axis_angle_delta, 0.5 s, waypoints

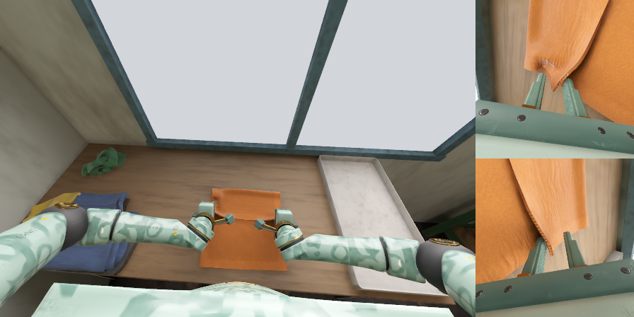R 386 -136 815, 67 0 -74, 74 -1 67, 29. L 396 120 821, 67 -1 -75, -75 1 -67, 29. Base. Head 3 50. Camera 111 4 1480, 64 3 -77, 5 -100 0

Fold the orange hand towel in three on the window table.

right position: -4.6 0.0 3.1; rotation: 0.03 1.00 0.01 7.1; gripper: 3.7
left position: -5.5 0.2 3.0; rotation: 0.01 1.00 0.02 7.1; gripper: 3.7
base: 0.0 0.0 0.0
